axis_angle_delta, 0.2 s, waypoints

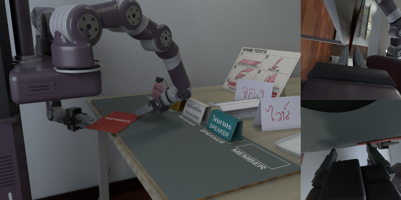R 405 136 32, -46 72 -52, -83 -55 -2, 94. L 155 123 13, 49 -87 1, 0 1 100, 18. Base. Camera -90 -911 400, 43 86 -27, 89 -45 0

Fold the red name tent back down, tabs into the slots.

right position: 0.0 0.0 -0.2
left position: 0.7 -1.3 -0.1; rotation: 0.80 0.44 0.41 0.4
base: 0.0 0.0 0.0
